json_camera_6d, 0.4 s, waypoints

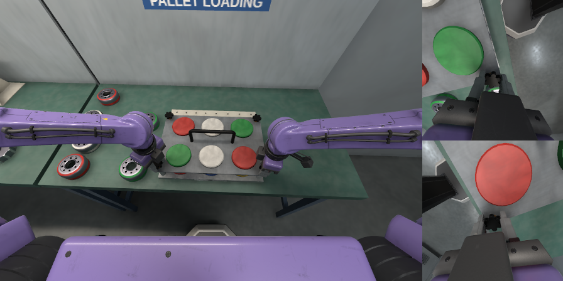R 188 100 585, 0 54 84, 26 -81 52, 34. L -193 84 587, 0 54 84, -49 73 -47, 34. Base. Head 0 57. Camera 646, 0 -54 -84
{"right": {"position": [0.188, 0.100, 0.585], "rotation": [-0.965, -0.224, 0.139, 0.263, -0.810, 0.523], "gripper": 0.034}, "left": {"position": [-0.193, 0.084, 0.587], "rotation": [0.870, 0.416, -0.265, -0.494, 0.731, -0.471], "gripper": 0.034}, "base": [0.000, 0.000, 0.000], "head": [0.001, 0.999]}

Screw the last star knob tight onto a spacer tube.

{"right": {"position": [0.191, 0.100, 0.584], "rotation": [-0.271, -0.810, 0.521, 0.963, -0.230, 0.142], "gripper": 0.021}, "left": {"position": [-0.192, 0.083, 0.587], "rotation": [0.182, 0.826, -0.533, -0.983, 0.152, -0.101], "gripper": 0.021}, "base": [0.000, 0.000, 0.000], "head": [0.001, 0.999]}
